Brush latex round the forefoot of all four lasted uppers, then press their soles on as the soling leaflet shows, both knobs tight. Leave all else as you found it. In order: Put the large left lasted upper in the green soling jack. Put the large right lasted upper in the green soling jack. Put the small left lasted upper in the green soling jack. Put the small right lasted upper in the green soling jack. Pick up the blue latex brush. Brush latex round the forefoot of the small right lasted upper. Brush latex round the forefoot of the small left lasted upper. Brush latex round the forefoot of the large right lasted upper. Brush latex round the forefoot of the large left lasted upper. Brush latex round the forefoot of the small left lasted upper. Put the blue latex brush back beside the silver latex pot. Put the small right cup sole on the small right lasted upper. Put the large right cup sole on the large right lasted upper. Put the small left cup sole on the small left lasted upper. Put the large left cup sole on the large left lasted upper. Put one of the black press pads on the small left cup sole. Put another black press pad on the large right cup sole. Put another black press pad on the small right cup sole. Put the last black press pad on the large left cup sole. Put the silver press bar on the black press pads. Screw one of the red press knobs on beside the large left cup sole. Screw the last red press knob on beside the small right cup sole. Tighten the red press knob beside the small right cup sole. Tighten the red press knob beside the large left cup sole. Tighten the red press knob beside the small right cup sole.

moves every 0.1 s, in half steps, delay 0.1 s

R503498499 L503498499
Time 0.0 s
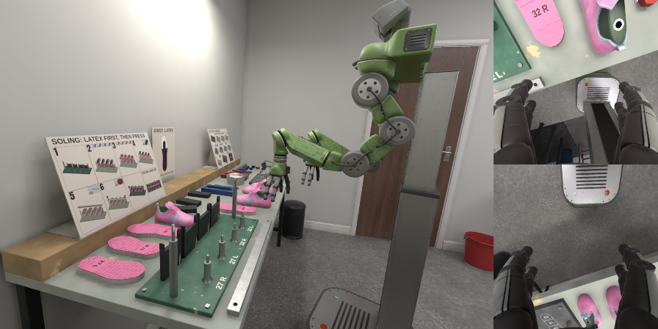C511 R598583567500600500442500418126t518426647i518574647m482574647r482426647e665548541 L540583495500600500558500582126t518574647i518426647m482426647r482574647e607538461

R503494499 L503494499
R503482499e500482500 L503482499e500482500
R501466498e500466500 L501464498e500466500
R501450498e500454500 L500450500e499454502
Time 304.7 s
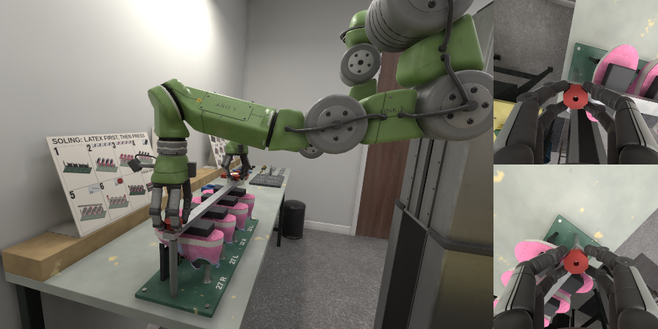C511 R492559477499600500592501540021t519482647i518519647m482520647r482480647e562520451 L464560364500600500504500600019t518517647i518482647m482482647r482519646e540504350

R503498499500508500500t500506500i500494500m500495500r500506500 L503498499500508500500t500500499i500499500m500499500r500496501
R503498499500542500500t500503500i500499500m500499500 L504498497500542500500i500499500m500499500r500496501
R503500499500578500500t500505498i500492497m500493498r500507498 L503500499500580500500t500494498i500507498m500507498r500495498
R503500499500602500500t500514494i500480491m500480492r500518492 L503500499500602500500t500485495i500520492m500520492r500483492
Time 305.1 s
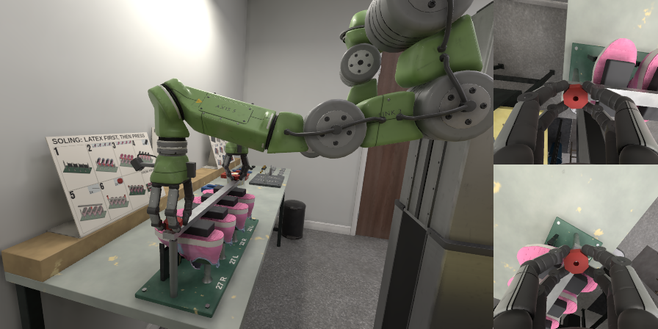C511 R492559477500600500599500513016t519485647i518517647m482519647r482484647e562519451 L464560364500600500531500595019t518517646i518482647m482482647r482517647e540506350

R503498499500610500500t500521489i500469484m500469485r500528485 L503498499500610500500t500478490i500530485m500530485r500472485
R503498499500612500500t500523488i500468483m500468483r500530483 L501498498500612500500t500477489i500533482m500532483r500470483
R503498499499610502500t499521489 L501498498500612500500i500532483
R501496498499610502500m500470484 L503496499500612500500t499479490i500531484m500529485
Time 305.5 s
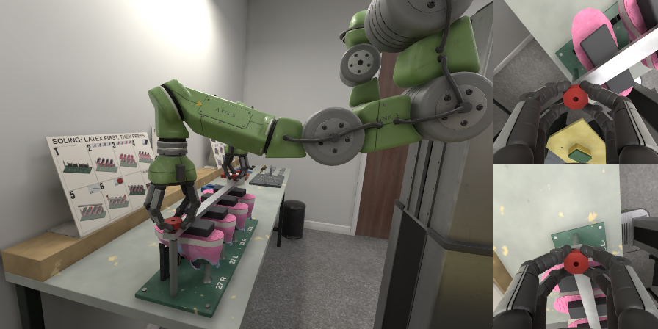C511 R493560477500600500579500439011t519487646i518514646m482516646r482485646e563515451 L464560364500600500589500545012t520513646i518485646m482486646r482515646e539509350

R501496498500612500500 L503496499500612500500
R501496498500612500500 L503496499500612500500
R501496498499612502500 L503496499500614500500
R501496498499612502500 L503496499500614500500
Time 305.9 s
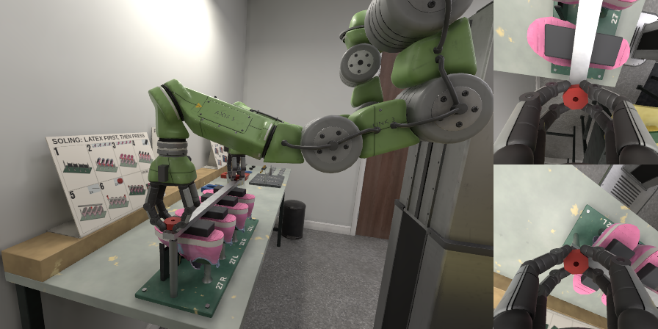C511 R493560477500600500512500401011t519487646i518514646m482516646r482485646e564511450 L464560364500600500595501467012t520513646i518484646m482486646r482515646e539512350

R500496500499612502500 L503496499498612499500
R500496500500612500500 L503496499498612499500
R500496500499612502500 L503496499500612500500
R500496500499610502500 L503496499500612500500
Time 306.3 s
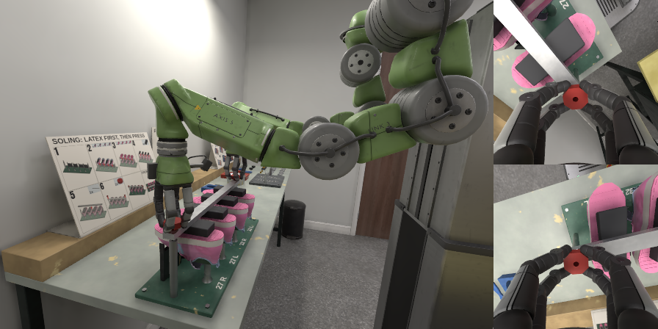C511 R493560477500600500438500422011t519487646i518514646m482516646r482485646e565507450 L464560364500600500543500410012t520513646i518484646m482486646r482515646e538515350

R500496500499612502500 L503496499499612502500
R500496500500612500500 L503496499497612501500
R500496500500612500500 L503496499498612499500
R500496500500612500500 L503496499500612500500
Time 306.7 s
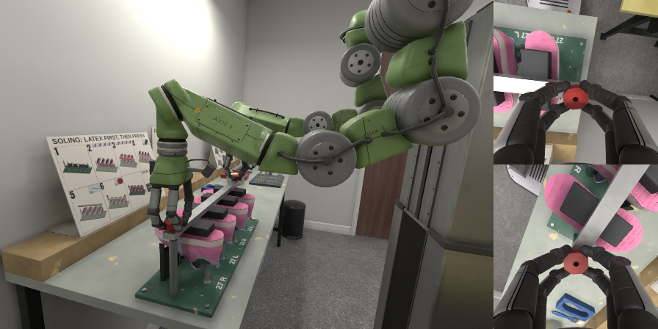C511 R493560476500600500401500489011t519487646i518514646m482516646r482485646e565502450 L464560364500600500465500406012t520513646i518484646m482486646r482515646e537518350

R500496500499612502500 L503496499500612500500
R500496500501612503500 L503496499499612502500
R502496501500612500500 L503496499499612502500t498480490i501531483m501530484r501470484
R501496503500612500500 L503496499500612500500
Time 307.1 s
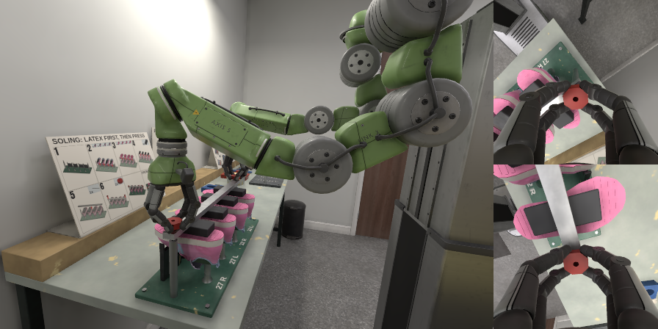C511 R493560476500600500423500563011t519487646i518514646m482516646r482485646e565499450 L464560364500600500409500459012t519513646i518485646m482486646r482515646e536521351

R501496503500612500500e494546503 L503496499500612500500e503482499
R502496501502612501500 L503496499500612500500
R502496501502610501500 L503496499499612502500
R502496501500610500500 L503496499499614502500i501531484m501529485r501470484
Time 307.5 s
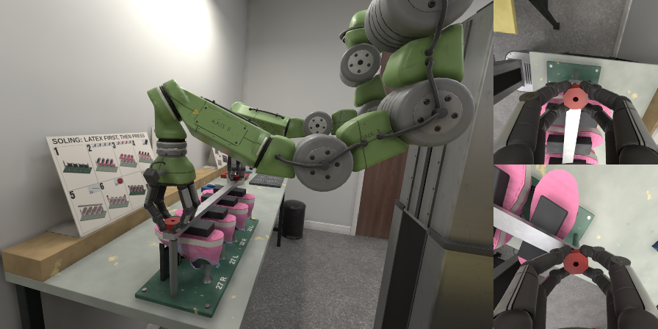C511 R492560476500600500491500600011t519487646i518514646m482516646r482485646e565503450 L464560364500600500407500536012t519513646i518485646m482486646r482515646e537520351

R502496501499604502500 L503496499500606500500i501531484m501530485r501470484
R502496501499568502500 L503496499500568500500i501531484m501529485r501470484
R502496501500528500500 Li501531484m501530484r501470484
Rt499519491i501474486m501474487r501525487e495538502 L503496499500504500500i501531484m501530484r501470484e503488499
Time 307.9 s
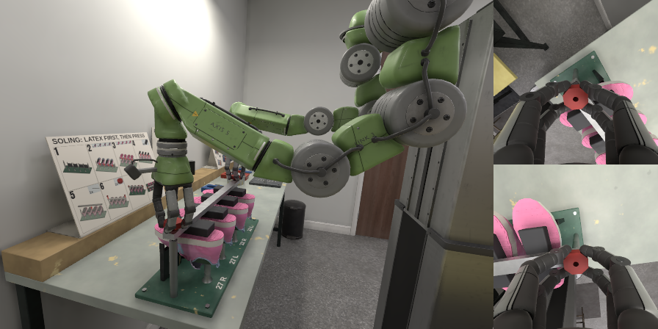C511 R492560477500600500540501592011t519487646i518514646m482516646r482485646e565500450 L464560364500600500436500577012t519513646i518485646m482486646r482515646e536522351

Rt499520490i501472485m501472486r501528486 Li501531483m501529484r501470483
Rt499521489i501471484m501471485r501529485e497540501 Lt498486494i502523489m502522490r502478489
Ri501471484m501471485r501529485e497540501 Lt498485493i502525488m502524488r502476488
Ri501471484m501471485r501529485 Lt499487494i502522490m502521490r502479490
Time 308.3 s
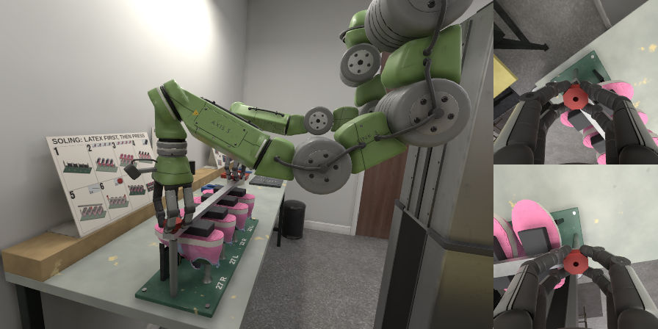C511 R492560477500600500540500592011t519487646i518514646m482516646r482485646e565500450 L464560364500600500436500577013t519514646i518485646m482486646r482515646e536521351

Lt499486494i502522490m502521490r502478490
Rt499516492i501477489m501477489r501523489 Lt499489496i501517493m501516493r501483493
R502496501500496500500t500506498i500492497m500492497r500508497 L503496499500498500500t499496499i500506498m500506498r500494498
R503496499500494500500t500499500i500501500m500501500r500499500 L503496499500494500500t500501500i500499500m500499500r500501500
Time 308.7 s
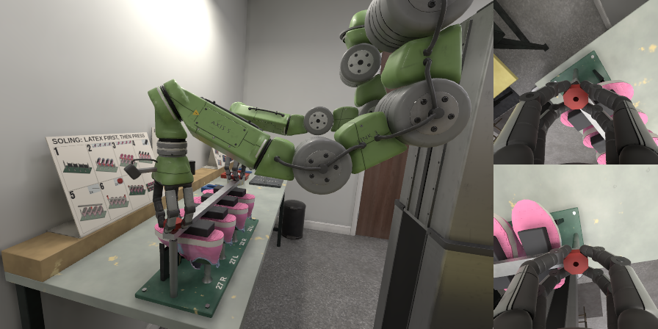C511 R492560477500600500539500592012t519486646i518514646m482516646r482484646e565500450 L464560364500600500436500577014t519515646i518484646m482485646r482516646e536521351

Rt500499500i500501500m500501500 Li500499500m500499500
R503498499500490500500t500499500i500501500m500502500r500499500 L503498499500492500500t500501500i500498500m500499500r500501500
R503498499500458500500t500498500i500501500m500502500r500499500 L503498499502458501500t500502499i500498499m500499499r500502499
R503498499502420501500t499494500i500506500m500505500r500495500 L503498499502420501500t500506500i500495500m500495500r500505500
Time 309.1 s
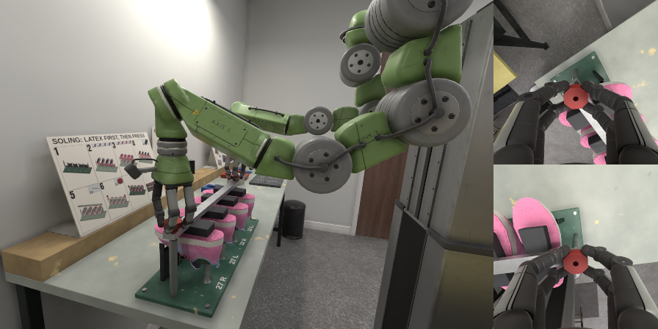C511 R492560477500600500527500596017t520484647i518517647m482519646r482481647e565500450 L464560364500600500426500568019t519517647i518482646m482482646r482518646e537520350

R503498499502396501500t499490500i500509500m500509500r500492500 L503498499500396500500t499509500i500492500m500492500r500509500
R503500499500390500500t499492500m500510500r500492500 L503500499500388500500
R502500501500390500500t500496500i500504500m500504500r500496500 L503500499500388500500t499503500i500497500m500496500r500504500
R502500501500388500500m500499500r500499500 L503498499500388500500m500499500r500500501
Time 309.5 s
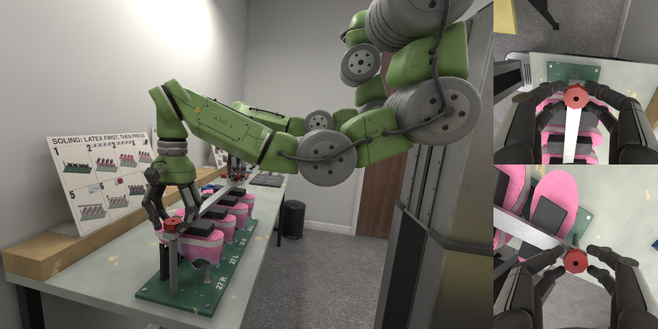C511 R493560477500600500454500589035t519475647i518525647m482528646r482474647e565504450 L464560364500600500400500498035t518526647i518475646m482475647r482526646e538516350

R501498498500388500500r500501500 L500498500500388500500r500499500
R503498499500388500500 L502500501500388500500r500499500
R503498499500388500500r500501500 L503498499500386500500
R503500499500388500500 L503498499502388501500
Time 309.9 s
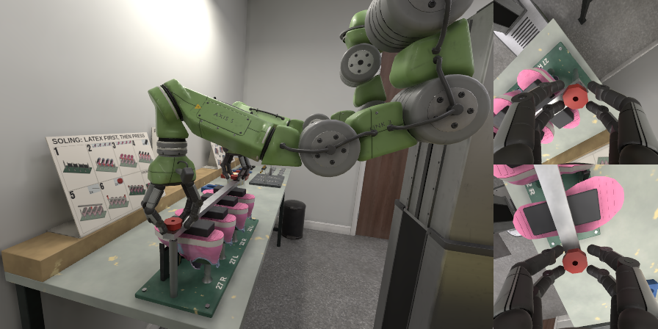C511 R492560477500600500404500529035t519475647i518525647m482525646r482474647e565507450 L464560364500600500432500427034t518525647i518475646m482475646r482525646e539512350

R503498499502388501500 L501498498502388501500
R501498498502388501500 L503498499500388500500
R501498498500388500500 L502498501500386500500
R502500501500388500500 L503498499500386500500
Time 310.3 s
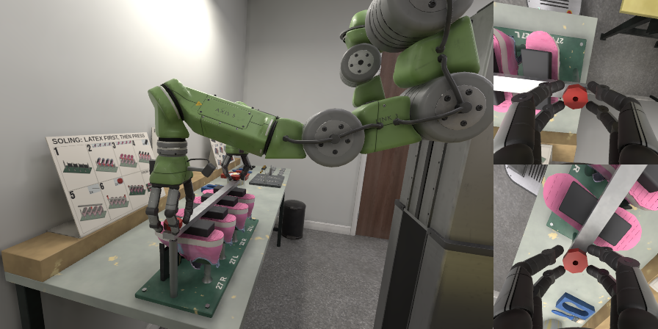C511 R492560476499600500412499452035t519475647i518525647m482525646r482475647e564510450 L464560364500600500506500400034t518525647i518475646m482475646r482525646e540508350

R502500501500390500500 L503500499500388500500
R503500499503390499500 L501498498502388501500
R501498498502388501500 L502498501502388501500
R503498499500388500500 L503498499500388500500
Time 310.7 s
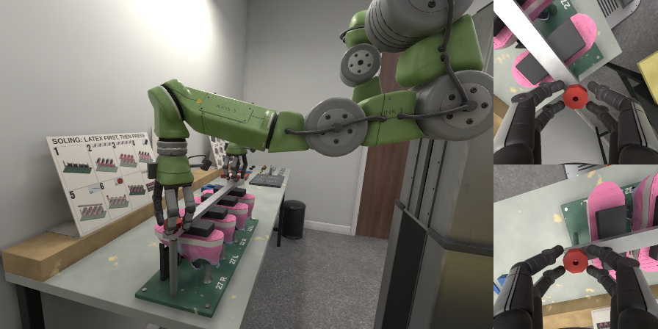C511 R492560477499600500473500404035t519475647i518525647m482525646r482475647e564513450 L464560364500600500576500435034t518525647i518475646m482475646r482525646e540503350

R503498499500388500500 L503498499500388500500
R503500499502390501500 L503500499500388500500
R501498498502390501500 L503500499500388500500
R503498499500390500500 L503498499500388500500
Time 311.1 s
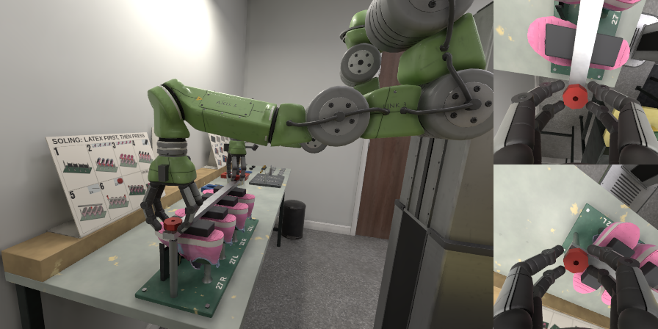C511 R493560477499600500549500413035t519475647i518525647m482525646r482475647e563516451 L464560364500600500600500508034t518525647i518475646m482475646r482525646e540499350

R503498499500388500500 L501498498501386503500
R502498501502388501500 L500498500501386503500
R503500499502388501500 L503498499500388500500
R501498498500388500500 L503498499500388500500
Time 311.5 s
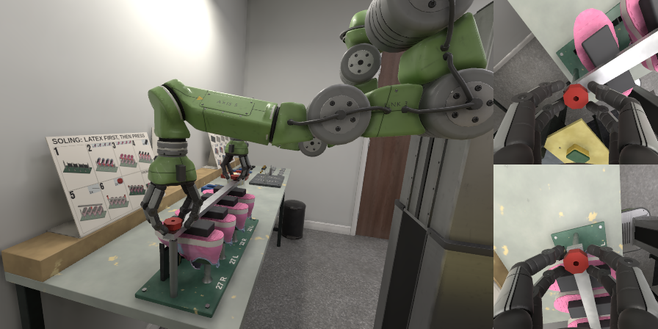C511 R492560477499600500597501474035t519475647i518525647m482525646r482475647e562520451 L464560364500600500563500578034t518525647i518475646m482475646r482525646e540499350

R503498499500390500500 L503498499500388500500
R502498501502396501500 L502500501502394501500
R503500499502432501500 L502498501502430501500
R501498498 L503498499500472500500
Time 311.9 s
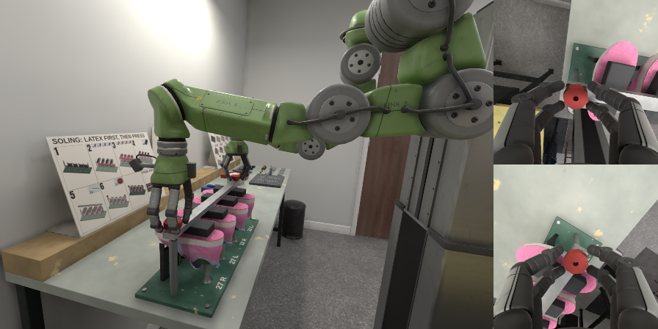C511 R492560477499600500591501540035t519475647i518525647m482525646r482475647e561522451 L464560364500600500499500600034t518525647i518475646m482475646r482525646e540499350

R503498499500496500500
hold
hold
R503500499500504500500t500503500i500497500m500498500r500503500 L503500499500504500500t500497500i500502500m500503500r500498500
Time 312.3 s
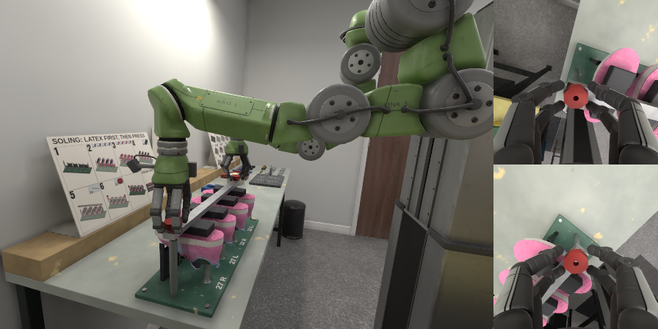C511 R493560477499600500591501542035t519475647i518525647m482525646r482475647e561522451 L464560364500600500497500600034t518525647i518475646m482475646r482525646e540499350

R503500499499506497500t500505500i500495500m500496500r500505500 L503502499500506500500t500495500i500504500m500505500r500495500
Rt500505500i500495500m500496500r500505500 Lt500495500i500504500
R501498498500502500500t500505500i500495500m500496500r500505500 Lt500495500i500504500m500505500r500495500
Rt500505500i500495500m500496500r500505500 L500498500t500495500i500504500m500505500r500495500
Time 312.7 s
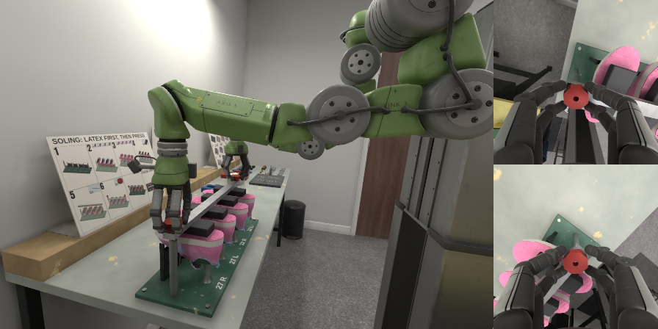C511 R493560477500600500592500540024t519480647i518520647m482521646r482480647e561522451 L464560364500600500500500600025t518520647i518479646m482480646r482521646e540499350

Rt500505500i500495500m500496500r500505500 Lt500495500i500504500m500505500r500495500
Rt500505500i500494500m500496500r500505500 L503498499t500501500i500504500m500505500r500495500
R502498501500506500500t499500500i500499500m500496501r500502500 L503498499500506500500i500504500m500499500r500501500
R503498499500544500500t500505498i500493497m500494498r500507497 L503500499500540500500t500497499i500501499m500502499r500498499
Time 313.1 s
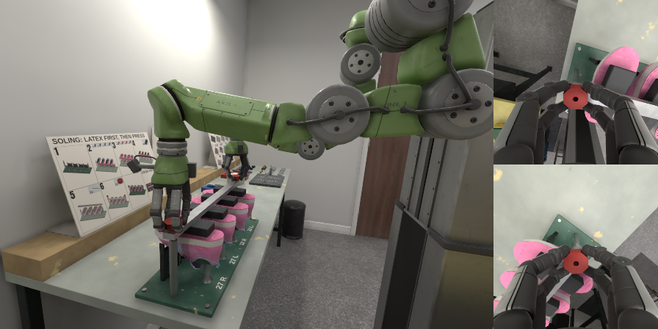C511 R492560477500600500592500538018t519484647i518518648m482518647r482483647e561522451 L464560364500600500501500600020t518519647i518482647m482483647r482518647e540499350

R503500499500584500500t500514494i500480491m500482492r500519492 L503500499500578500500t500488496i500513495m500514494r500486494
R503500499500608500500t500521490i500472486m500473486r500528486 L503498499500600500500t500481492i500524489m500525488r500474488
R503498499500616500500t500523488i500468483m500470484r500531483 L503498499500606500500t500478489i500530484m500531484r500469484
R503496499500618500500i500469484r500530484 L503498499500608500500t500478490i500531484m500531484r500469484
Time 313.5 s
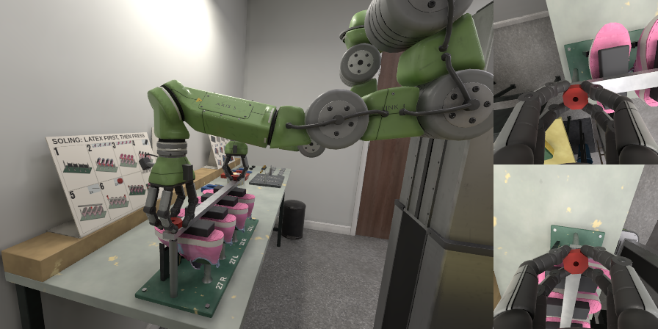C511 R492560477500600500596499471013t519486646i518515646m482515646r482486646e562519451 L464560364500600500560500580014t519514646i518484646m482485645r482515646e540502350

R503496499500620500500t499521490 L503496499500610500500
R503496499500620500500m500472485 L503496499500610500500
R503496499500620500500 L503496499500610500500t499480490
R503496499500618500500 L503496499500610500500
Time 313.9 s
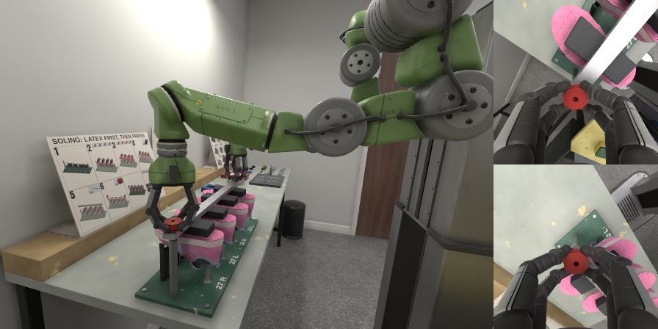C511 R493560477500600499541499409013t519486646i518515646m482515645r482486646e563514451 L464560364500600500599500515013t519513646i518484645m482486645r482515646e540505350

R501496498500618500500 L503496499500608500500
R501496498500618500500 L503496499500608500500
R501496498500618500500 L503496499500610500500
R501496498500618500500 L502496501500610500500
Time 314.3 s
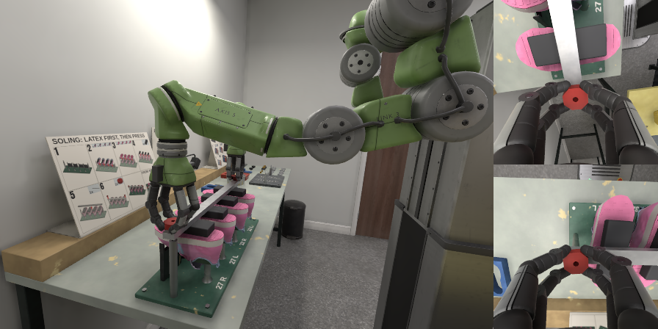C511 R493560477500600500460500408013t519486646i518515646m482515645r482486646e564510450 L464560364500600500581500441013t519513646i518484645m482486646r482515646e540508350

R501496498500618500500 L502496501500610500500
R501496498500618500500 L503496499500610500500
R501496498500618500500 L503496499500608500500
R501496498500620500500 L503496499500610500500
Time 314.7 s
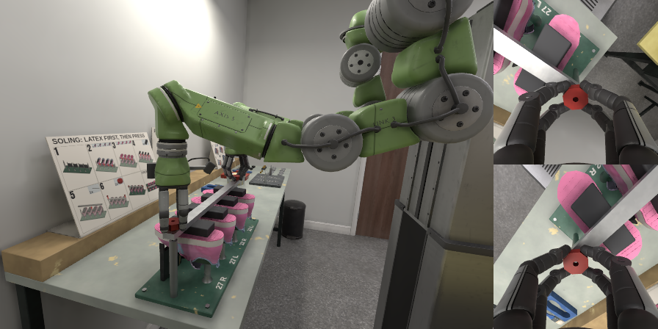C511 R493560477501600500405500468013t519486646i518515646m482515645r482486646e565505450 L464560364500600500517500401013t519513646i518485645m482486645r482515646e539512350

R501496498500620500500 L503496499500610500500
R500496500502618501500 L503496499500610500500
R500496500502618501500 L503496499500608500500
R500496500502618501500 L503496499500608500500
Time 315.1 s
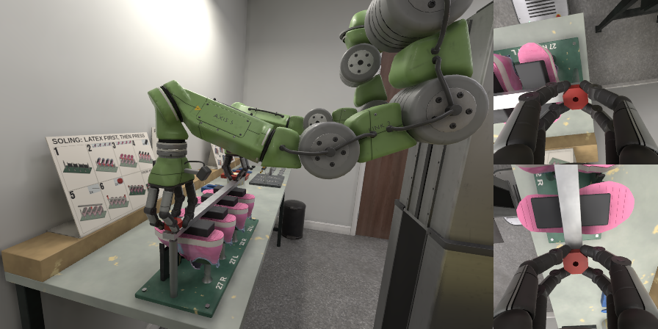C511 R493560477501600500413501550013t519486646i518514646m482515645r482486646e565500450 L464560364500600500443500418013t519513646i518485645m482486645r482515646e538515350

R500496500499620502500 L503496499500608500500
R500496500499618502500 L503496499500610500500
R500496500500612500500 L503496499499604502500
R500496500502572501500 L503496499499566502500i501530484m501529485r501469484
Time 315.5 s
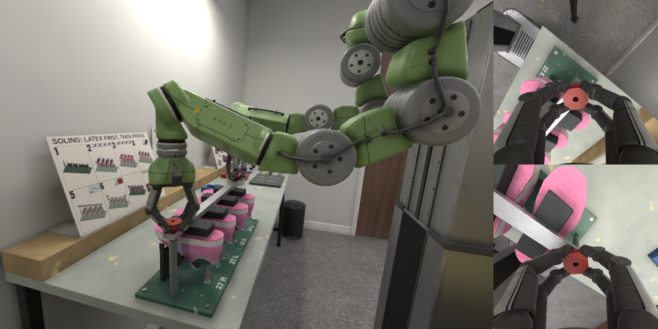C511 R493560476501600499477501597013t519486646i518514646m482515645r482486646e565498450 L464560364500600500402500480013t519513646i518484646m482486645r482515646e538518350

R500496500502530501500 L503496499500526500500
Li501530484m501529485r501469484
Li501530484m501529485r501469483
R503498499 Lt498481490i501530484m501529485r501469483
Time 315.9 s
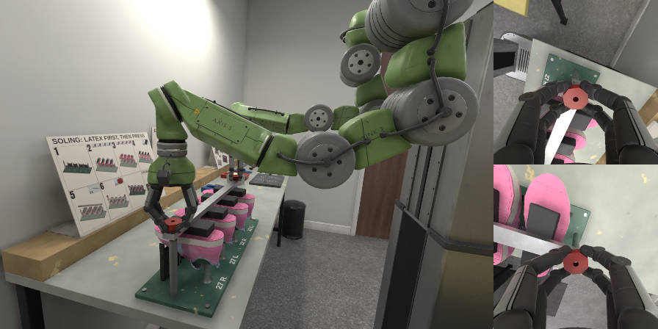C511 R493560476500600500490500599013t519486646i518514646m482515645r482486646e565498450 L464560364500600500400500491013t520513646i518484645m482486646r482515646e537518350

Li501530484m501529485r501469483
L503496499500502500500i502530484m502529485r502469484
Li502530484m502529485r502469484
Rt499519491i500475488m500475488r500525488 Li502530484m502529485r502469483
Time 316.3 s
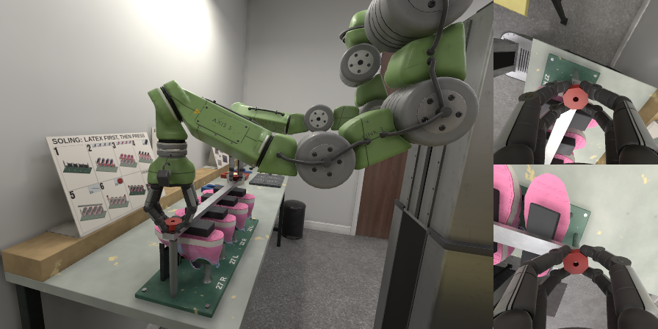C511 R493560476500600500489500599013t519486646i518514646m482515645r482486646e565499450 L464560364500600500400500491013t519513646i518484645m482486646r482515646e537518350

R503498499500500500500t500508497i500489496m500489496r500511496 Li502530484m502529485r502469483
R503496499500496500500t500499500i500500501m500500501r500500501 Li502530484m502529485r502469483
Rt500499500i500501500m500501500r500499500 Li502530484m502529485r502469483
R500498500500496500500t500499499i500501499m500501499r500499499 Li502530484m502529485r502469483
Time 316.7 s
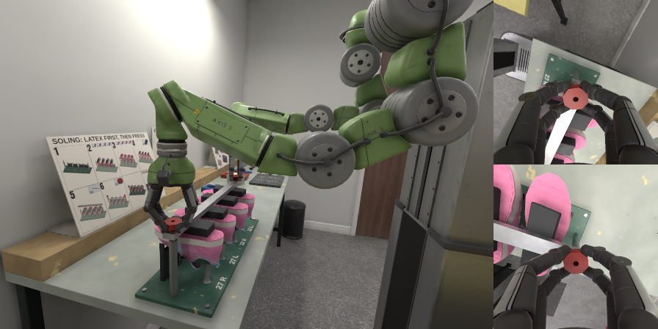C511 R493560476500600500487500599017t519483647i518516647m482517647r482484647e565498450 L464560364500600500400500491013t519513646i518484645m482486646r482515646e537518350

R500498500500466500500t500498500i500501499m500502499r500499499 Li502530484m502529485r502469483
R501498498500426500500t500496500i500504500m500504500r500496500 Li502530484m502529485r502469483
R503498499500398500500t499491500i500509500m500509500r500492500 Li502530484m502529485r502469483
R503500499500388500500t499493500i500507500m500510501r500492500 Li502530484m502529485r502469483
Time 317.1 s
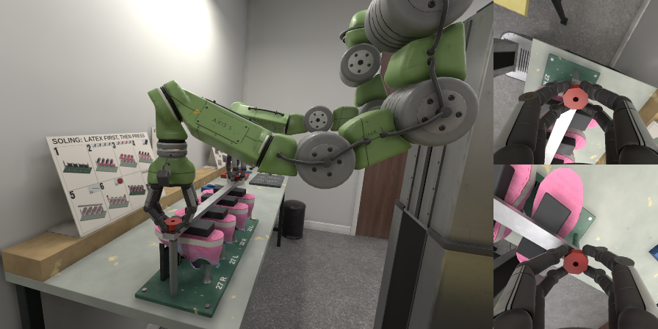C511 R492560476500600500447500585026t519479646i518521646m482521646r482479646e565500450 L464560364500600500400500491013t519513646i518484645m482486646r482515646e537518350

R503498499500386500500r500495500 Li502530484m502529485r502469483
R503498499500384500500m500501500 Li502530484m502529485r502469483
R503498499500384500500m500498500r500501500 Li502530484m502529485r502469483
R503500502500384500500m500497500r500501500 Li502530484m502529485r502469483
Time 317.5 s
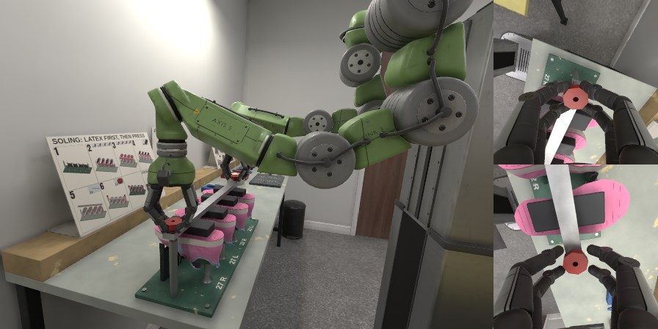C511 R492560476500600500402500519034t518475646i518525646m482527646r482474646e565504450 L464560364500600500400500491013t519513646i518484645m482486646r482515646e537518350

R504500500500386500500 Li502530484m502529485r502469483
R503500499500386500500 Li502530484m502529485r502469483
R503498499500386500500 Li502530484m503529485r502469483
R503498499500386500500 Li503530484m503528485r503469483
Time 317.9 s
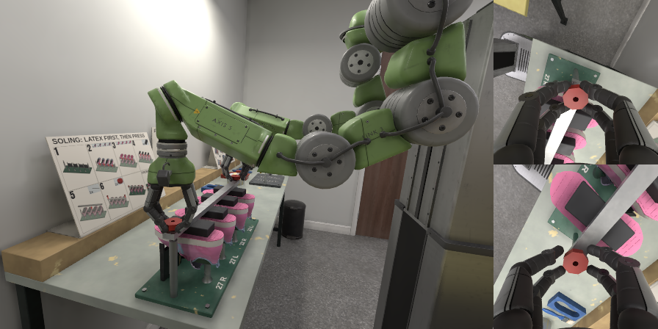C511 R492560476500600500419500441034t518475646i518525646m482525647r482475646e565507450 L464560364500600500400500491013t519513646i518484645m482486646r482515646e537518350

R503498499500422500500 Li503530484m503529485r503469483
R503498499500464500500 Li503530484m503529485r503469483
Li503530484m503529485r503469483
Li503530484m503529485r503469483
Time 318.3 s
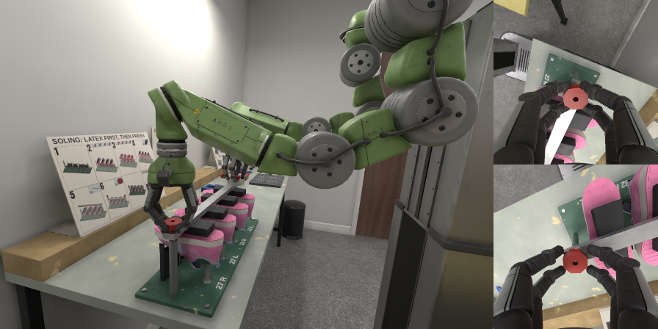C511 R492560477500600500445500416034t518475646i518525646m482525647r482475646e565508450 L464560364500600500400500491013t519513646i518484645m482486646r482515646e537518350

R503500499t500501500i500499500m500499500r500501500 Lt498481490i503530484m503528485r503469483
R503500499500504500500t500504500i500495500m500495500r500505500 Li503530484m503528485r503469483
R503500499500508500500 Li503530484m503529485r503469483
Rt500504500i500495500m500495500r500505500 Li503530484m503529485r503469483
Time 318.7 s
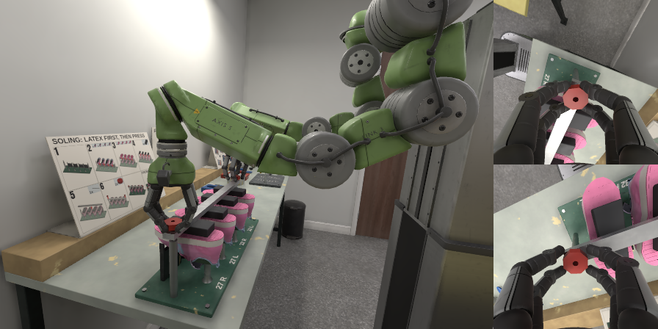C511 R492560477500600500443500418028t518478646i518522646m482522647r482478646e564508450 L464560364500600500400500491013t519513646i518484645m482486646r482515646e537518350

Rt500504500i500495500m500495500r500505500 Li503530484m503529485r503469483
Rt500504500i500495500m500495500r500505500 Li503530484m503529485r503469483
Rt500504500i500495500m500495500r500505500 Li503530484m503529485r503469483
Rt501500500i500500501m500495500r500501500 Li503530484m503529485r503469483
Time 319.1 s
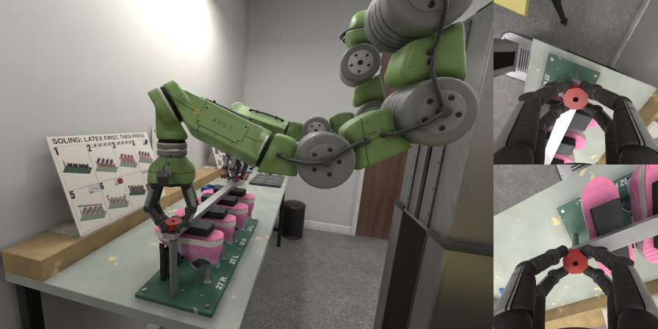C511 R493560477500600500442500419020t518481647i518518647m482517647r482483647e564508450 L464560364500600500400500491013t519513646i518484645m482486646r482515646e537518350

R503498499500502500500t500508498i500488496m500489496r500512496 Li503530484m503529485r503469483
R503498499500512500500t500518492i500473487m500474487r500527487 Li503530484m503529485r503469483
R503498499500524500500t500523488i500467481m500468481r500534481 Li503530484m503529485r503469483
R503498499500534500500t500520490i500471484m500471484r500530484 Li503530484m503529485r503469483
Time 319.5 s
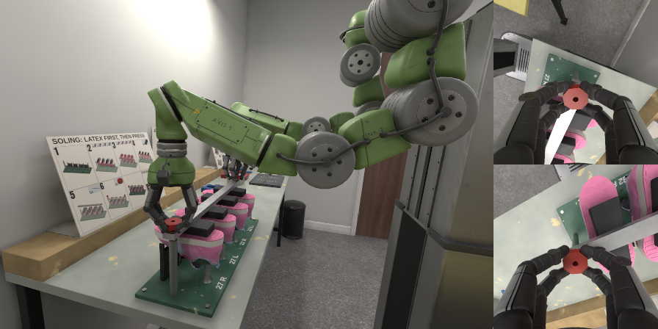C511 R492560476500600500436500423014t519484646i518514646m482515646r482486646e564508450 L464560364500600500400500491013t519513646i518484645m482486646r482515646e537518350

R503496499500538500500t500522489i500469482m500468481r500532482 Li503530484m503529485r503469483
R503496499500542500500t499524487i500466479m500465478r500535479 Li503530484m504529485r503469483
R503496499500542500500t499525486i500464478m500463477r500536477 Li504530484m504529485r504469483
R503496499499542502500 Li504530484m504529485r504469483
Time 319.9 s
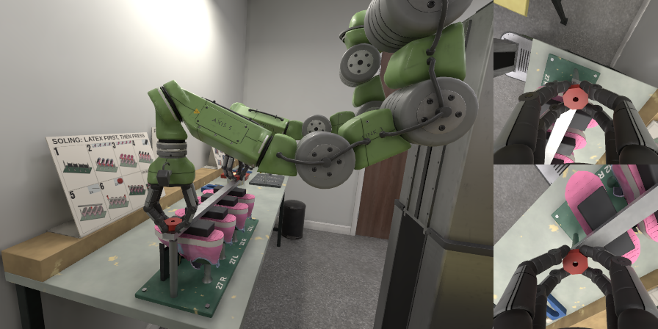C511 R492561477501600500417501444013t519485645i518514645m482514645r482486645e564506450 L464560364500600500400500491013t519513646i518484645m482486646r482515646e537518350

R503496499499542502500 Lt497481490i504530484m504529485r504469483
R503496499500544500500 Li504530484m504529485r504469483
R503496499500544500500 Li504530484m504529485r504469483
R503496499500544500500 Li504530484m504529485r504469483
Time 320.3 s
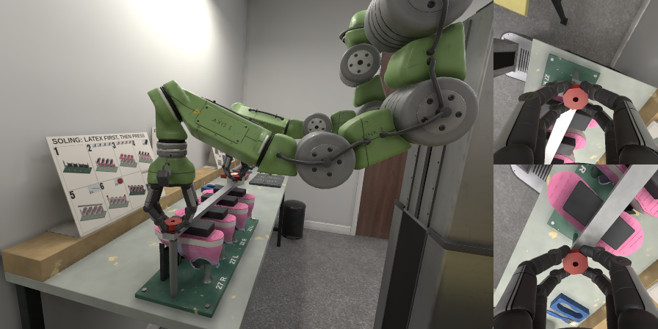C511 R493561477501600500405500470013t519485645i518514645m482514645r482486645e565505450 L464560364500600500400500491013t519514646i518484645m482486646r482515646e537518350

R503496499500542500500 Li504530484m504529485r504469483
R503496499500542500500 Li504530484m504529485r504469483
R503496499500544500500 Li504530484m504529484r504469483
R503496499500544500500 Li504530484m504529484r504469483
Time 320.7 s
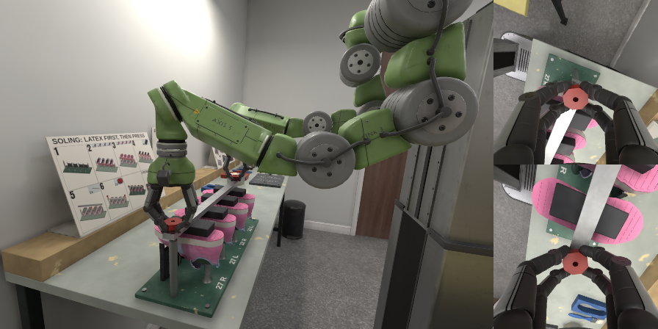C511 R493561477501600499400501498013t519485645i518514645m482514645r482486645e565503450 L464560364500600500400500491013t519514646i518484645m482486646r482515646e537518350

R503496499502544501500 Li504530484m504529485r504469483
R503496499502544501500 Li504530484m504529485r504469483
R503496499500544500500 Li504530484m504529485r504469483
R503496499500544500500 Li504530484m504529484r504469483
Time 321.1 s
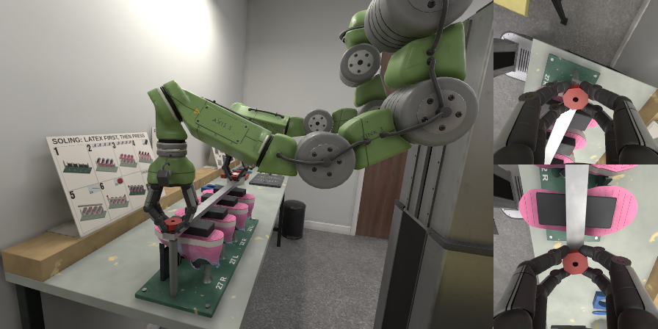C511 R493561477500600500404501527013t519485645i518514645m482514646r482486645e565502450 L464560364500600500400500491013t519514646i518484645m482486646r482515646e537518350

R503496499500544500500 Li504530484m504529484r504469483
R503496499500544500500 Li504530484m504529485r504469483
R503496499500544500500 Li504530484m504529485r504469483
R503496499500536500500 Li504530484m504529485r504469483
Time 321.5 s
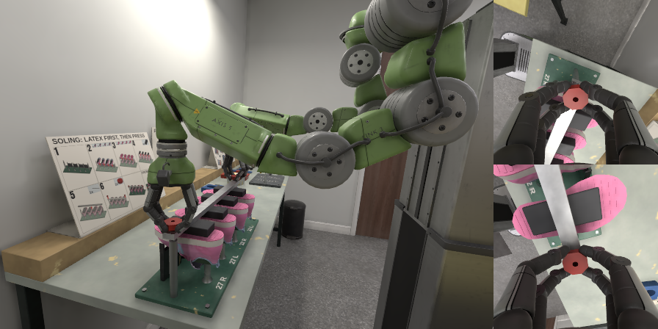C511 R493561477501600500415501553013t519484645i518513645m482514646r482486645e565500450 L464560364500600500400500491013t519514646i518484645m482486646r482515646e537518350

R503496499500526500500 Li504530484m504529484r504469483
R503496499500520500500 Li504530484m504529484r504469483
R504496497502518501500 Li504530484m504529485r504469483
R504496497502518501500i501466479m501463477r501535479 Li504530484m504529485r504469483
